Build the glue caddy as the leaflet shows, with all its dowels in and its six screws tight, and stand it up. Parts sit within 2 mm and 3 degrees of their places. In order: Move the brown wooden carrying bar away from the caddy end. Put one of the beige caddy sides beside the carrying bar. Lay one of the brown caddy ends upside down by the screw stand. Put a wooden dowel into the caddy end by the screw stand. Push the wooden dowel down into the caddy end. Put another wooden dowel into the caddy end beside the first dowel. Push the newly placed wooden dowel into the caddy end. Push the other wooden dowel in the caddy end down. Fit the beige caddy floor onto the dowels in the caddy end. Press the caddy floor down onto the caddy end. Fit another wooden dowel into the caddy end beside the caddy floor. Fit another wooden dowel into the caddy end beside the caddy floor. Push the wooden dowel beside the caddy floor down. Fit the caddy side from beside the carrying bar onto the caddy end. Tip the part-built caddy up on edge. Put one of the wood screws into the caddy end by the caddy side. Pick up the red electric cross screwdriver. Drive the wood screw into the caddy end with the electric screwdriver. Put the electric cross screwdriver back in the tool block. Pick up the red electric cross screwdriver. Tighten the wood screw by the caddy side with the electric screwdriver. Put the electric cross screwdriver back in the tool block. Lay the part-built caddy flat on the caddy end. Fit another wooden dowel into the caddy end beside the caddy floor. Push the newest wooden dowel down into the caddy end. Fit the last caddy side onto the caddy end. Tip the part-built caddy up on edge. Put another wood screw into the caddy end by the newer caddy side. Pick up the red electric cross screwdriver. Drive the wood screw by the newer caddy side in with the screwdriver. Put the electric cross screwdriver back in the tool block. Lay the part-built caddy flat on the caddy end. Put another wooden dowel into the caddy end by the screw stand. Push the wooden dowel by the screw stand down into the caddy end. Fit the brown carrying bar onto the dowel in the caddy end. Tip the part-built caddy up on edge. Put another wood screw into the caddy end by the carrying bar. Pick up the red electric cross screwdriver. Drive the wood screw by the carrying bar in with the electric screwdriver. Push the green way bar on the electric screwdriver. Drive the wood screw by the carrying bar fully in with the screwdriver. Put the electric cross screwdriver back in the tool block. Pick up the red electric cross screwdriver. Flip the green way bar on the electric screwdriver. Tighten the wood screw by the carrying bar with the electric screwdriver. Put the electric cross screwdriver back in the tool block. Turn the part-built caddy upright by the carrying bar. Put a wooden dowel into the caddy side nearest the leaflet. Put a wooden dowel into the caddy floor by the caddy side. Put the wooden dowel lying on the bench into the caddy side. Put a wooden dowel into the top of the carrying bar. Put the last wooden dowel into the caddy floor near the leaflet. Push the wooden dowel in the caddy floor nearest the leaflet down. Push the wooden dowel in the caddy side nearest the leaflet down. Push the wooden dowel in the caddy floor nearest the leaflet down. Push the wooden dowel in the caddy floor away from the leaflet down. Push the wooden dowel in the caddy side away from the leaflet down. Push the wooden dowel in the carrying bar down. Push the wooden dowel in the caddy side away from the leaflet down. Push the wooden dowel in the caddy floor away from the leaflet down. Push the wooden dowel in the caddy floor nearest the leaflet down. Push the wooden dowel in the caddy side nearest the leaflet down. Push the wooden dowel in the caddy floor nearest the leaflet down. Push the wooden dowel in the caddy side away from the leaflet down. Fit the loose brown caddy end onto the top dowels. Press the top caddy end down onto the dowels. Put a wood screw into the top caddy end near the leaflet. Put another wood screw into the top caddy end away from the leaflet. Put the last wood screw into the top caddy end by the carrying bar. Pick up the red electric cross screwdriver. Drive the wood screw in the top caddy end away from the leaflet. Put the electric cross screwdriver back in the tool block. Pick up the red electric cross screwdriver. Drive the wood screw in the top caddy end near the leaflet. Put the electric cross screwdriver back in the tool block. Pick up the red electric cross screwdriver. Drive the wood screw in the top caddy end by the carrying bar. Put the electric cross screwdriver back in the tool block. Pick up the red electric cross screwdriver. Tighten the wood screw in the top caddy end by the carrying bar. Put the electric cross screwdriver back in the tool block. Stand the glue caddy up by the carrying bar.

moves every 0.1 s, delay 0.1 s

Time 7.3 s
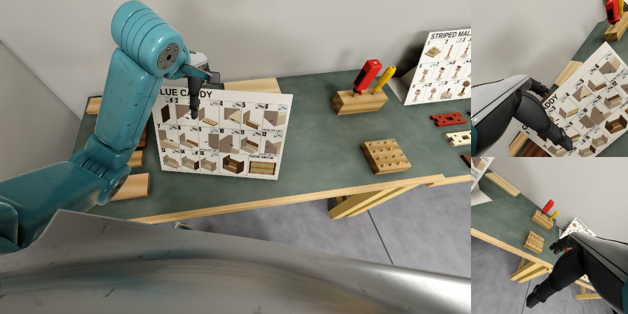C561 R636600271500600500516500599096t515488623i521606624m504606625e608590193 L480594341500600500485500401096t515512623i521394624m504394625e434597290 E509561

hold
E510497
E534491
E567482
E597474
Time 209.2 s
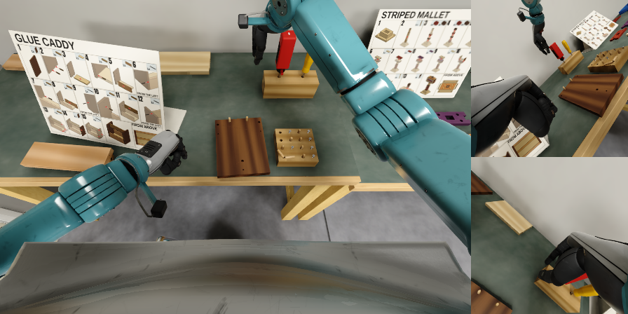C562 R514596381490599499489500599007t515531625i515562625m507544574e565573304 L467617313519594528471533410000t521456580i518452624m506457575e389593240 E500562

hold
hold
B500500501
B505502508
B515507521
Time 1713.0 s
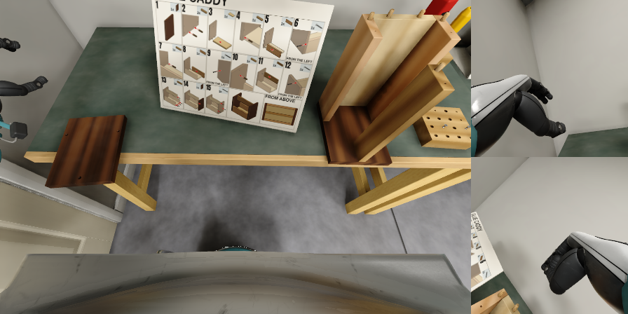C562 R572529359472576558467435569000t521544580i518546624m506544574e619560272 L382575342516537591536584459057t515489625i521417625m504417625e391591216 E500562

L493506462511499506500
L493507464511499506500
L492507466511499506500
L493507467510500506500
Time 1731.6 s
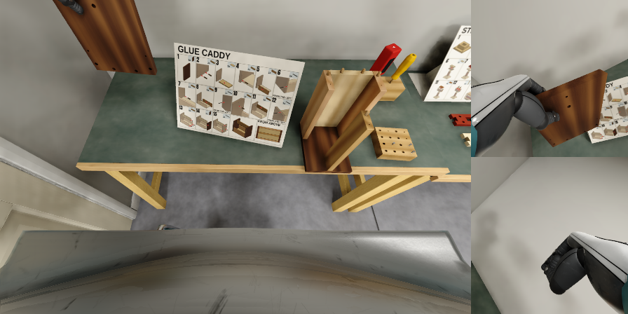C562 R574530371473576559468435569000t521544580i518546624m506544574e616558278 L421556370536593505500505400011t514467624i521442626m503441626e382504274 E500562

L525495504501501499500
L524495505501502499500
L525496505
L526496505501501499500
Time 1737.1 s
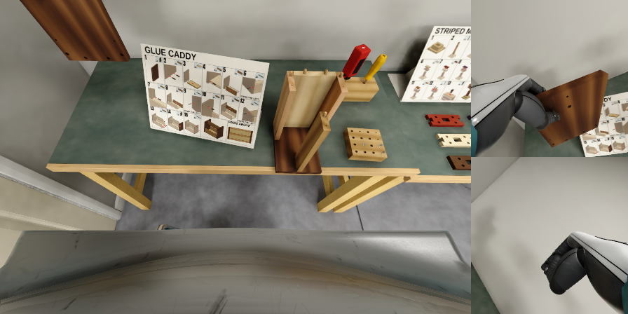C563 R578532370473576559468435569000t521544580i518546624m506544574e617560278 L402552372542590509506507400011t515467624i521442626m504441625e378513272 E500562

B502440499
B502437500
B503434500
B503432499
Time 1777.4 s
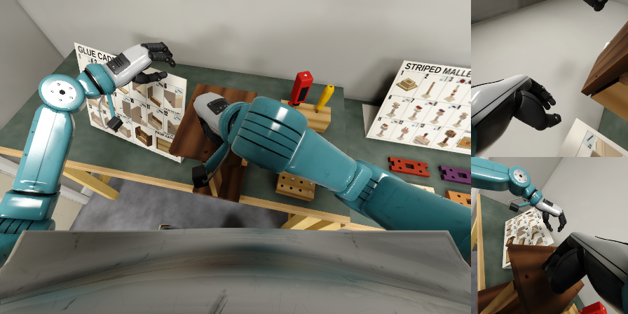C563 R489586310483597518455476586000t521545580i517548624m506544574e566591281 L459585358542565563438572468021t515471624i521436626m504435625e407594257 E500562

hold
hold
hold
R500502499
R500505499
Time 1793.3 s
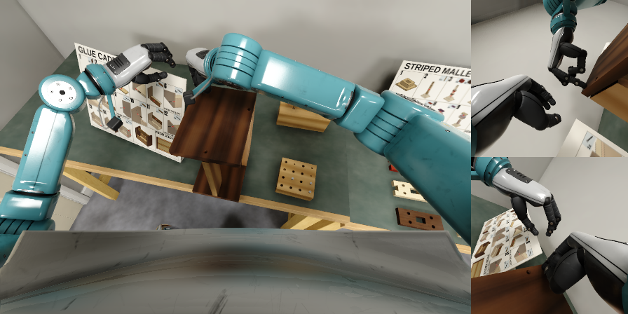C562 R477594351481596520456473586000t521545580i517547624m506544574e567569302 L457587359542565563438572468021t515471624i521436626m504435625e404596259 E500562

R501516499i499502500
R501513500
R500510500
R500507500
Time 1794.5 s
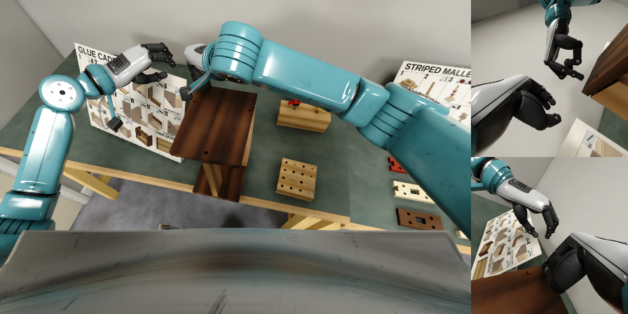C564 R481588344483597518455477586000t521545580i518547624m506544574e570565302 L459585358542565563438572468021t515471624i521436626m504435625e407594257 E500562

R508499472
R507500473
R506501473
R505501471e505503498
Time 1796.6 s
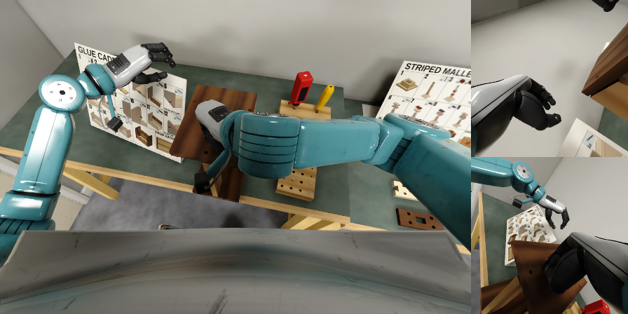C564 R489591310483597517455477586000t521545580i518547624m506544574e576574295 L459585358542565563438572468021t515471624i521436626m504435625e406594257 E500562

R500506501
R500506500e503499500
R500507500
R500510500
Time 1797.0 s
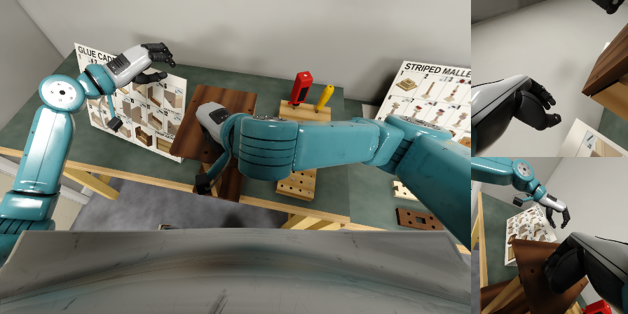C562 R484593309483597518455476586000t521545580i518546624m506544574e572575293 L454586357542565563438572468021t515471624i521436626m504435625e401595256 E500562

R500512499i499502501
R500514499
R500515500
Ri499503501
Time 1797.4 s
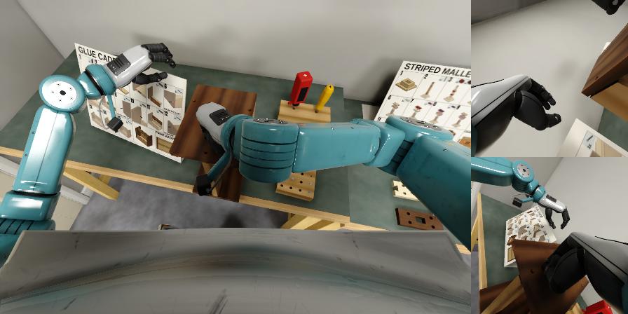C562 R484593309482596519456474586000t521545580i517546624m506544574e572576293 L454587357542565563438572468021t515471624i521436626m504435625e401595256 E500562

Ri499502501
Ri499503501
Ri499504501
hold
R500511500
R500507500
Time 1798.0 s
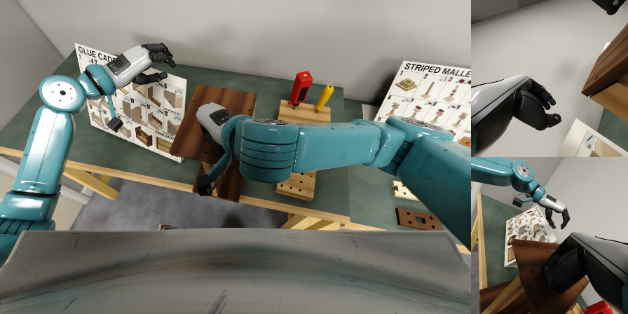C562 R487594311482596519455475586000t521544580i517546624m506544574e575577295 L457588359542565563438572468021t515471624i521436626m504435625e404596258 E500562

R500503501
R500500501
R500497500
R500493499i499506502
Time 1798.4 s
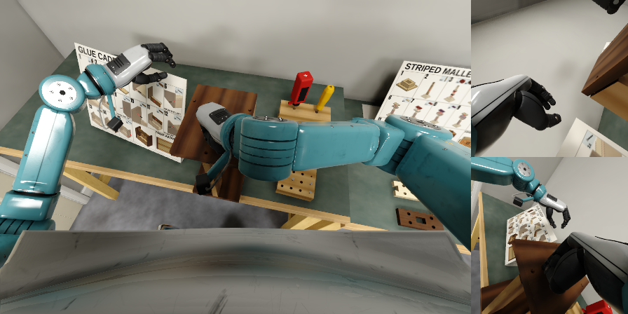C562 R484593309483597518455477586000t521544580i517547624m506544574e572575294 L454586357543565563438572468021t515471624i521436626m504435625e401595256 E500562

R500489500i499503501
R502488502i500501500
R508493510i500498499
R515498519
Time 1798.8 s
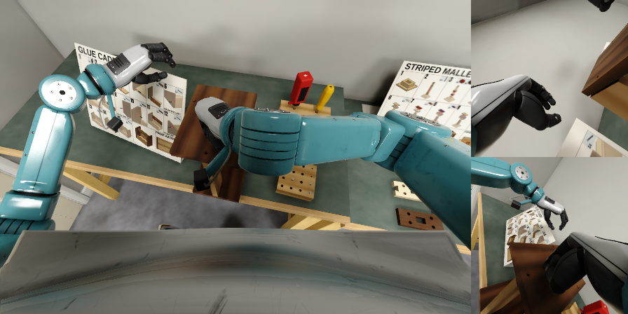C562 R485589309483597518455477586000t521545580i517549625m506544574e572573295 L454586357543565563438572468021t515471624i521436626m504435625e401595256 E500562

R518499524i500498500
R518499524i500498500
R517500523i500499500e523490498
R517500523i500501500
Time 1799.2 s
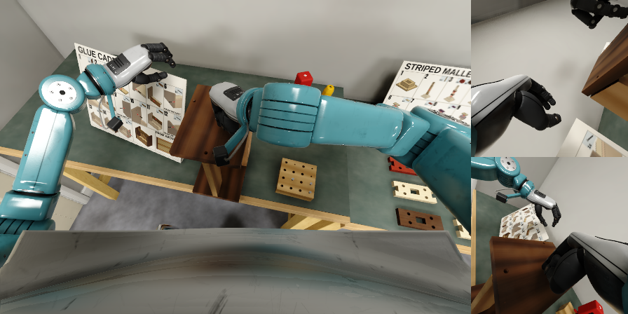C564 R496587319483597517454477586000t521545580i517547624m506544574e585570296 L459585358542565563438572468021t515471624i521436626m504435625e406594257 E500562

R519499524
R519499524
R518500524
R517501523i500502501
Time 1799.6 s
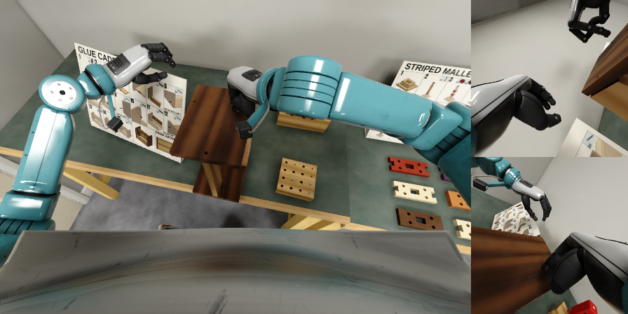C564 R505587330484597517454477586000t521544580i518546624m506544574e595566293 L459585358542565563438572468021t515471624i521436626m504435625e407594257 E500562

R517501524
R517500524
R515501519
R511502514
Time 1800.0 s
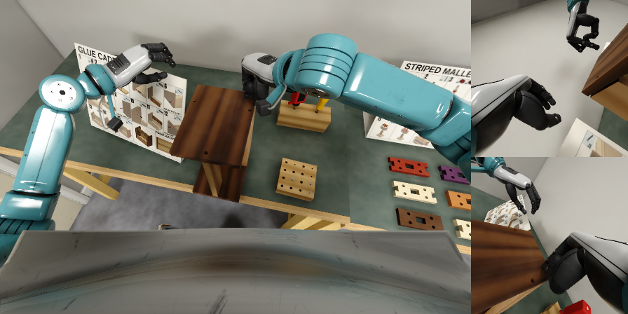C563 R512587341483597517455477586000t521544580i518548625m506544574e601563292 L459585358542565563438572468021t515471624i521436626m504435625e407594257 E500562

R506503509
R503503505
R501503501
hold
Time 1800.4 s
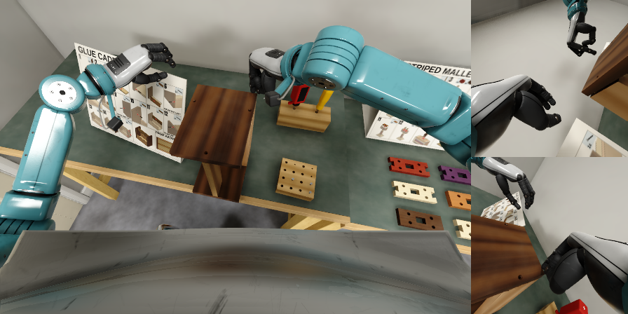C563 R515588344483597517454477586000t521545580i518548625m506544574e602563291 L459585358542565563438572468021t515471624i521436626m504435625e407594257 E500562

R500500500
hold
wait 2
R500503499
R499507499
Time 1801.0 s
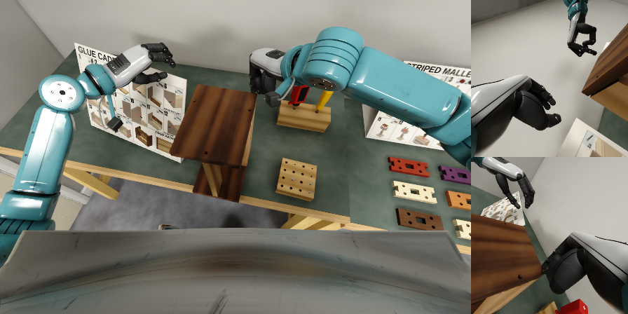C564 R515589344483597517455477586000t521545580i518548625m506544574e602563291 L459585358542565563438572468021t515471624i521436626m504435625e407594257 E500562

R500508499
R501506500
R501505501
R500505501
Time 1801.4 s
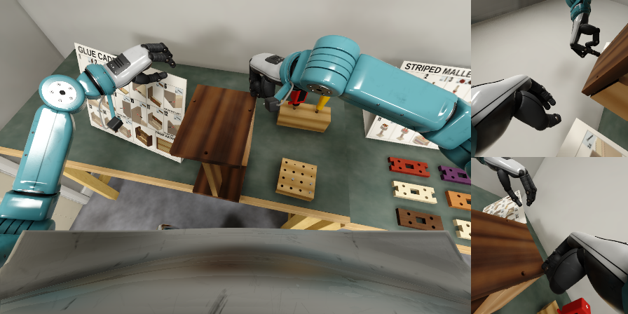C564 R515591344483597518455477586000t521545580i518548625m506544574e602565290 L459585358542565563438572468021t515471624i521436626m504435625e407594257 E500562

R500507500
R500509499i499501500
R500511499
R500513499
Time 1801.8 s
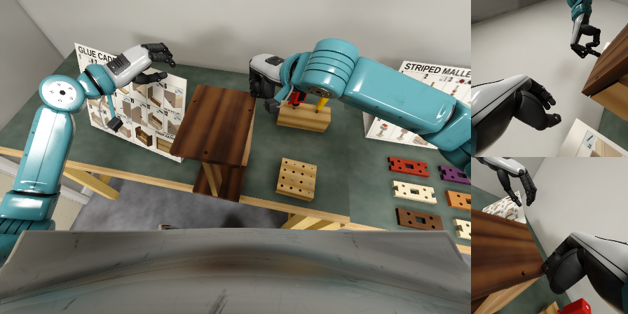C562 R510593343483597519455475586000t521544580i517546624m506544574e597567288 L454586357543565563438572468021t515471624i521436626m504435625e401595256 E500562

R501514499i499502501
hold
Ri499503501
hold
hold
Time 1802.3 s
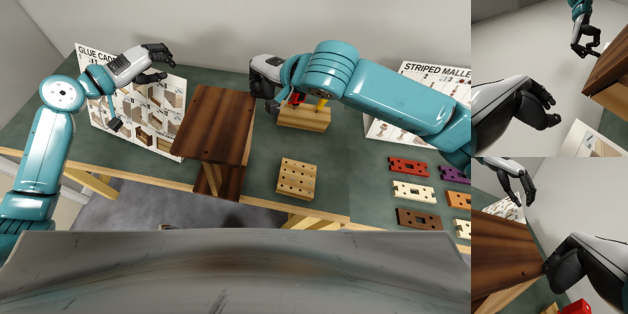C562 R510593343482596519455474586000t521544580i517547624m506544574e597567288 L454586357543565563438572468021t515471624i521436626m504435625e401595256 E500562

R500516500
R500517500
R500519499
R501521499
hold
Ri499504501
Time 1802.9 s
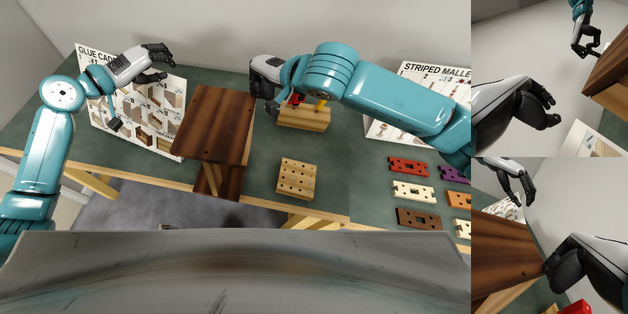C562 R510593343481596520455473585000t521544580i517547624m506544574e597567288 L454586357543565563438572468021t515471624i521436626m504435625e401595257 E500562

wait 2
R500521500i499503501
R500522500
R500523499i499504501
R500524499i499505502
Ri499506502
hold
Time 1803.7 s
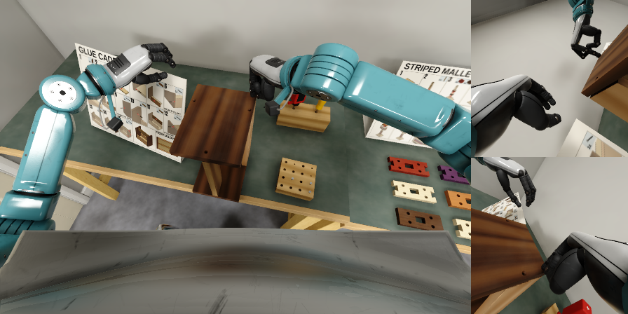C562 R513594345481596521456473585000t521544580i517546624m506544574e600569290 L457587359542565563438572468021t515471624i521436626m504435625e404596259 E500562

hold
Ri499506502
hold
Ri499507502
hold
hold
Ri498508502
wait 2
Ri498509502
hold
R500522500
R500518501e499501501
R499514501i498509502
R499511500
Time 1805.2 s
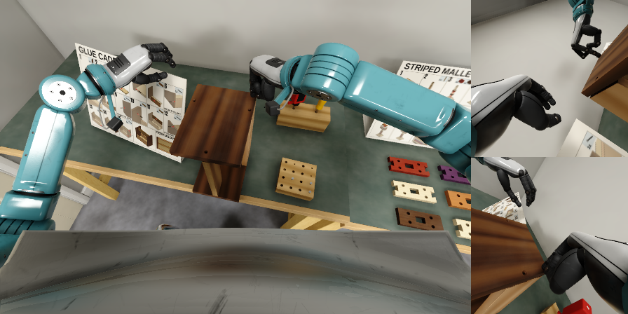C562 R513594345482596520455474586000t521544580i517547624m506544574e600568290 L457587359543565563438572468021t515471624i521436626m504435625e404596259 E500562

R499507500i498510502
R499503500
R498499501i498510502
R499496501
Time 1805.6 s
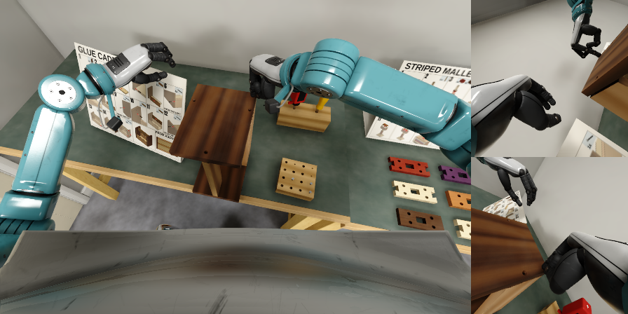C562 R510593342483597518455476586000t521544580i517550625m506544574e597566288 L454586357543565563438572468021t515471624i521436626m504435625e401595256 E500562

R499492500
R499488499i500498499
R493489501i501496499
R483494503i501497499
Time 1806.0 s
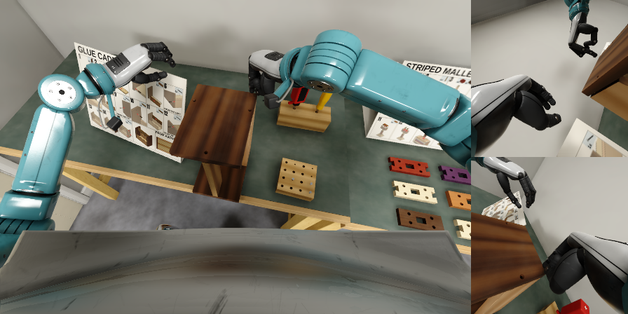C563 R514588344483597518455477586000t521545580i517550625m506544574e600563292 L459585358542565563438572468021t515471624i521436626m504435625e406594257 E500562

R475498505
R472499505
R472499505
R472500506i499502501e475498511
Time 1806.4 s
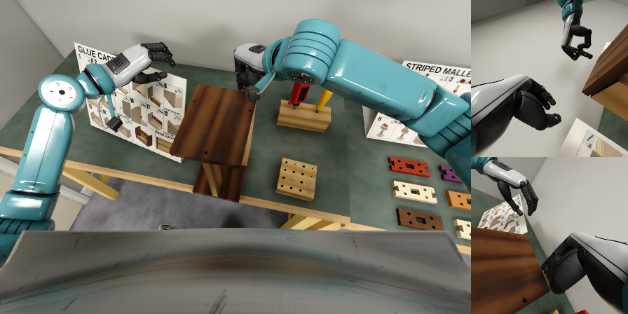C564 R503586346483597517454477586000t521544580i518546624m506544574e590563297 L459585358542565563438572467021t515471624i521436626m504435625e406594257 E500562

R472500508
R471500509
R471501507
R471500506
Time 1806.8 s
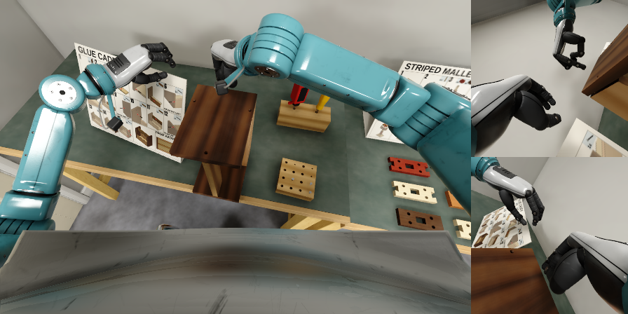C563 R491587349484597517454477586000t521545580i517548625m506544574e578563302 L459585358542565563438572467021t515471624i521436626m504435625e407594257 E500562

R474500505
R480502504
R487504502
R493505501
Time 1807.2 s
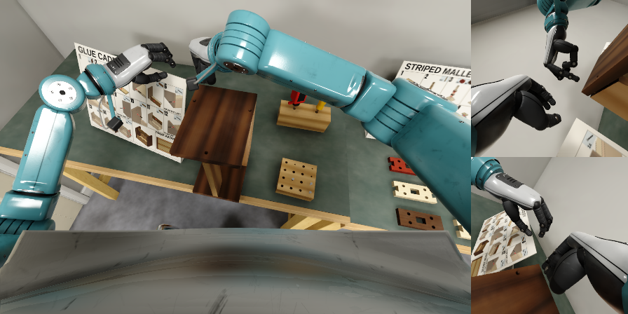C564 R482587351484597517455477586000t521545580i517548625m506544574e570562303 L459585358542565563438572467021t515471624i521436626m504435625e407594257 E500562

R498505501
hold
hold
hold
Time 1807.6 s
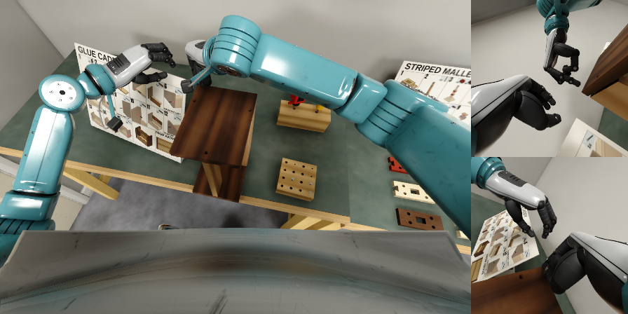C563 R480589351484597517455477586000t521545580i517548625m506544574e568563303 L459585358542565563438572468021t515471624i521436626m504435625e407594257 E500562

R499502500
R499505500
R500506500
R501506500
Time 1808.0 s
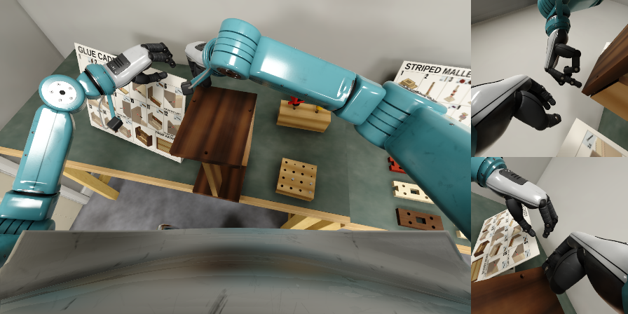C563 R480590351483597517455477586000t521545580i517548625m506544574e568564302 L459585358542565563438572468021t515471624i521436626m504435625e407594257 E500562

R501506500
R500507500
R500506500
R501508500i500499500
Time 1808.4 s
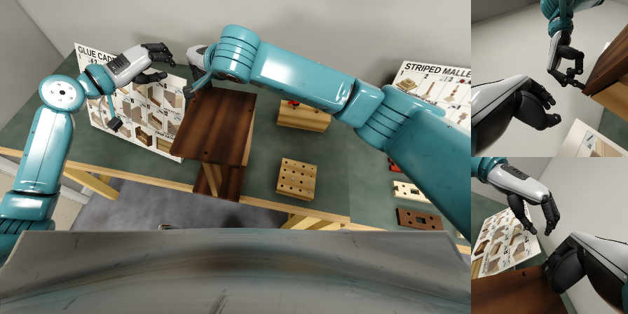C562 R475593350483597518455476586000t521545580i517548625m506544574e564566300 L454586357542565563438572468021t515471624i521436626m504435625e401595256 E500562

R501511500
R501513500
R501515500
R501516500i500501500
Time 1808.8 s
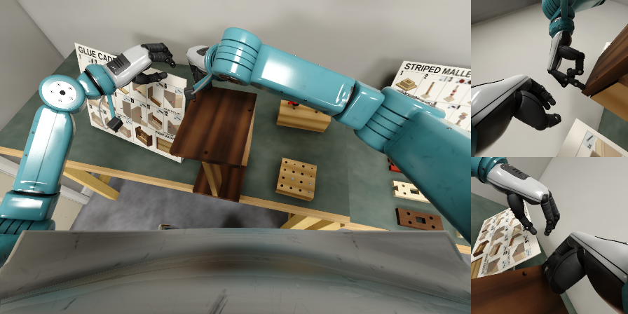C562 R475593350482596519455475586000t521545580i517547624m506544574e564567300 L454586357542565563438572468021t515471624i521436626m504435625e401595256 E500562

R501517500
Ri500502501
R501516500
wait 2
R501518500i499502501
R501519500e501502499
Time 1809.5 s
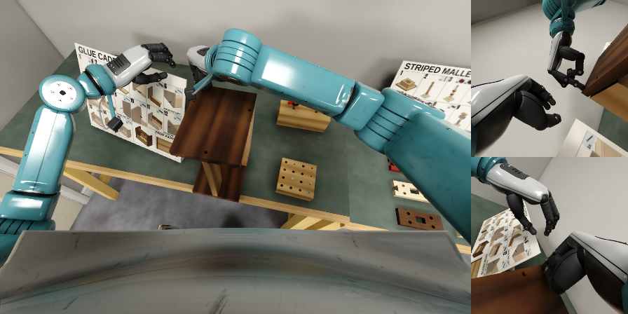C562 R478594353482596519455474586000t521544580i518547624m506544574e567568302 L457587359542565563438572468021t515471624i521436626m504435625e404596259 E500562

R501521500i499503501
R501522500
hold
hold
Ri499503501
hold
Ri499504501
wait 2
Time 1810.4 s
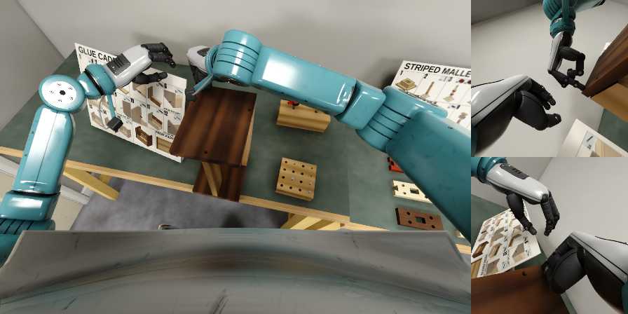C562 R478594353481596520455474586000t521544580i517547624m506544574e567568303 L457587359542565563438572468021t515471624i521436626m504435625e404596259 E500562

hold
Ri499504501
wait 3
R501518500
R500515500
R500511501i499505501
R500508501
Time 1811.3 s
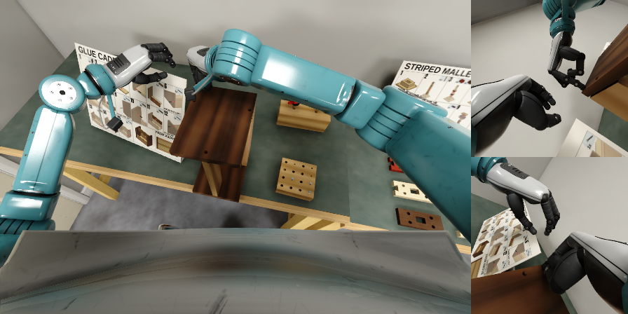C562 R475593351482597519455475586000t521544580i517546624m506544574e564566300 L454586357542565563438572468021t515471624i521436626m504435625e401595256 E500562

R500504501
R500501501
R500498501i499506501
R500495501i499507502
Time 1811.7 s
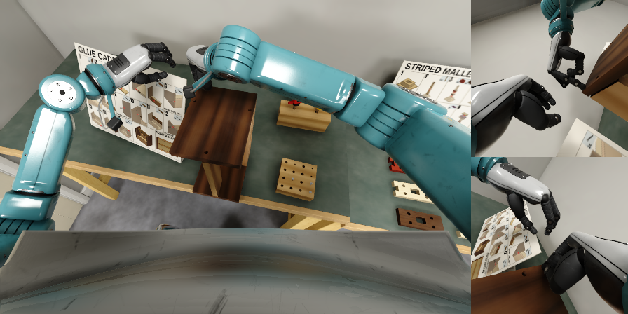C562 R475593350483597518455477586000t521544580i517548624m506544574e564565300 L454586357543565563438572468021t515471624i521436626m504435625e401595256 E500562

R501490500i499504501
R503489498i500501500
R512492497i500499500
R522496495i500501500
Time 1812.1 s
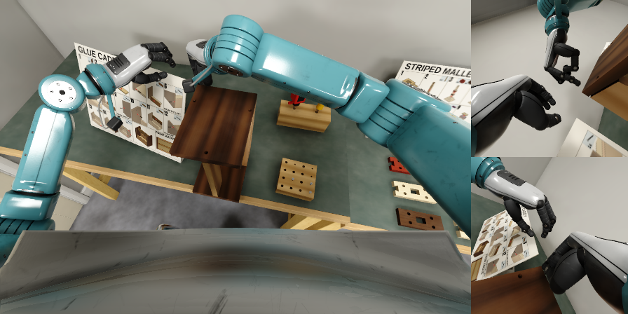C563 R481588351483597517454477586000t521544580i517547624m506544574e569563303 L459585358542565563438572468021t515471624i521436626m504435625e407594257 E500562

R528499494i500501500
R530500493
R529500492e530499493
R528500491
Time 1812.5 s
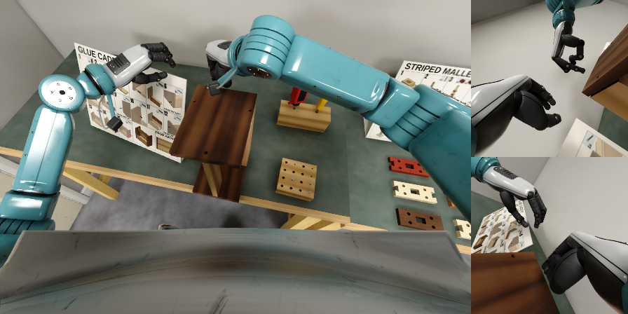C563 R494587348483597518455476586000t521545580i517548624m506544574e583564300 L459585358542565563438572468021t515471624i521436626m504435625e406594257 E500562

R528500492
R529501493
R529501494
R527500495
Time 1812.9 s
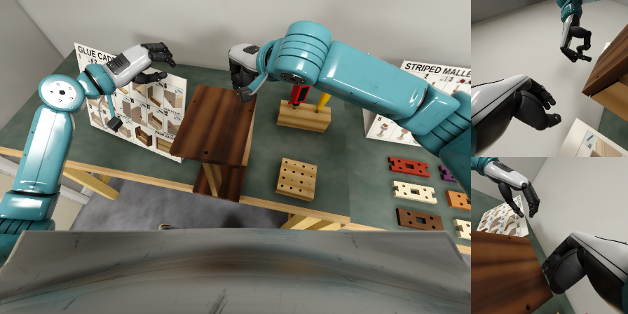C563 R507587345483597518455476586000t521545580i517548624m506544574e595563295 L459585358542565563438572468021t515471624i521436626m504435625e406594257 E500562

R522500496
R516501498
R510503499
R504504500
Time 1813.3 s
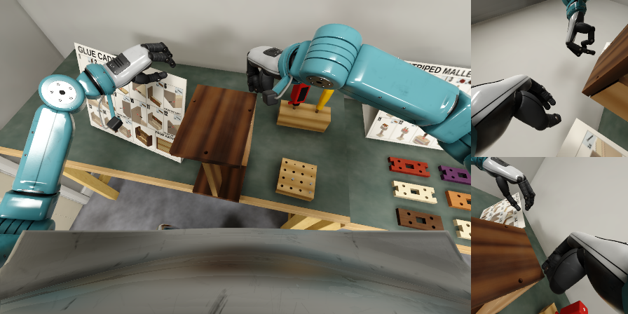C563 R514587344483597518455477586000t521545580i517548624m506544574e601563291 L459585358542565563438572468021t515471624i521436626m504435625e406594257 E500562

R501503500
hold
hold
R501503501
R501506501
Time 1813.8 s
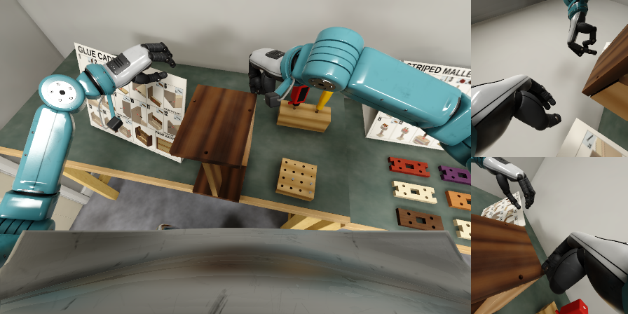C564 R515588344483597517455477586000t521545580i517548624m506544574e602563291 L459585358542565563438572468021t515471624i521436626m504435625e407594257 E500562

R501507501
R500505501
R500505501
R500506500
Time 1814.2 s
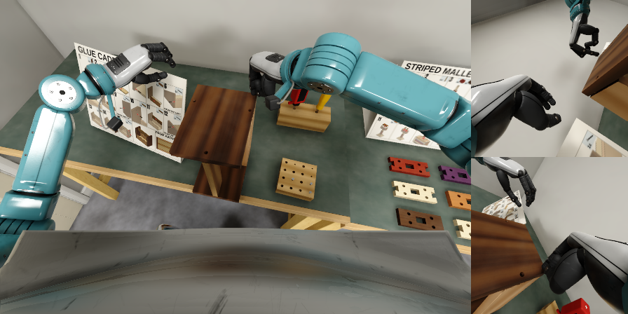C563 R515591344483597517455477586000t521545580i517548624m506544574e602564290 L459585358542565563438572468021t515471624i521436626m504435625e406594257 E500562

R500507500
R500508500i499503501
R500510500
R500512500
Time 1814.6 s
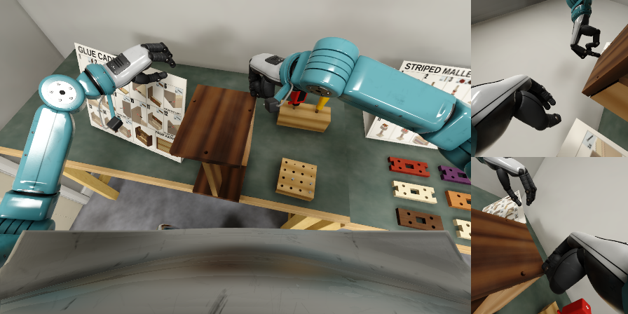C562 R510593343483597519455476586000t521545580i517547624m506544574e597566288 L454586357542565563438572468021t515471624i521436626m504435625e401595256 E500562

R500515500
R500516499
Ri499503501
Ri499504501
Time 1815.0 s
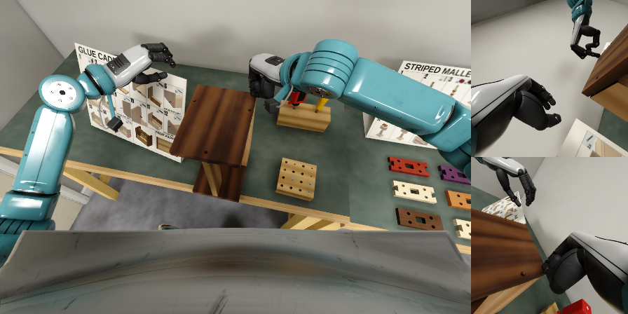C562 R510593343482596520455474586000t521545580i517547624m506544574e597567288 L454586357542565563438572468021t515471624i521436626m504435625e401595256 E500562

hold
Ri499505502
R500517499i500501501
R500518499i499505501
R500520499i500502500
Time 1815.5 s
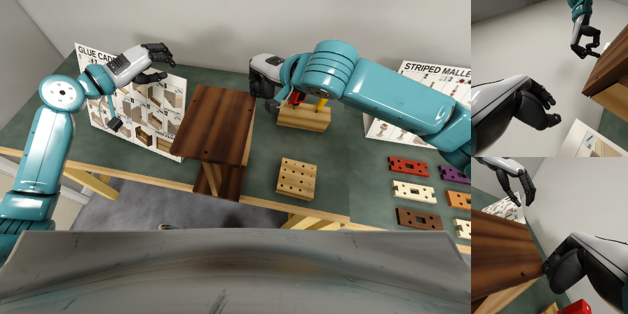C562 R510593343482596520455474586000t521545580i517546624m506544574e597567288 L454586357543565563438572468021t515471624i521436626m504435625e401595257 E500562

R501521498
R501522498i499506502
R501522498i500500501
Ri499504501
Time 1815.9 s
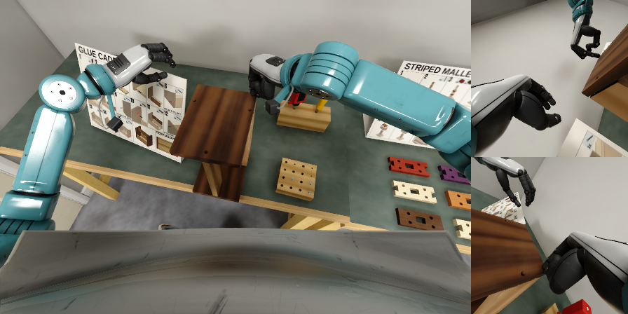C562 R510593344481596520455473585000t521545580i518547623m506544574e597567288 L454586357543565563438572468021t515471624i521436626m504435625e401595257 E500562

Ri500497499
Ri500498499
Ri500500501
Ri500498499
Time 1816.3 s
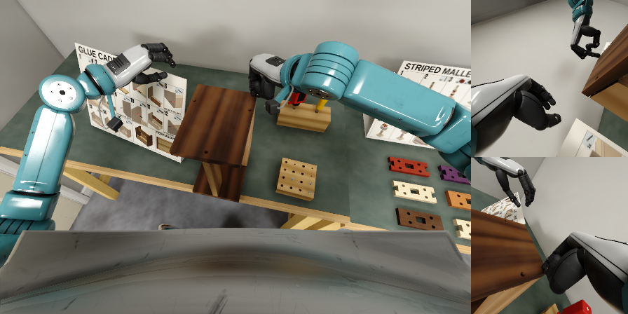C562 R510593344481596521456473585000t521545580i518545623m506544574e597567287 L454586357543565563438572468021t515471624i521436626m504435625e401595256 E500562

Ri501496498
Ri501495497
Ri501496498
hold
